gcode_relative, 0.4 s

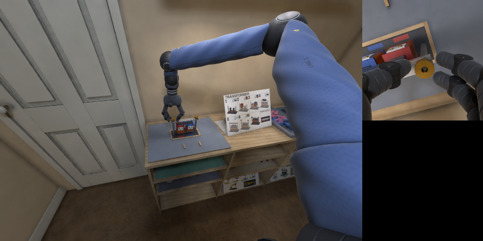R 797 -110 163, 0 0 -100, 37 93 0, 31, tips 0 -27 177, 15 27 178, -15 26 178. Camera 143 -23 627, 79 -17 -59, -21 -98 0

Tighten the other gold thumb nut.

G91 G1 X3.0 Y-0.9 Z0.1 A0.0 B-0.3 C42.4 S30.6
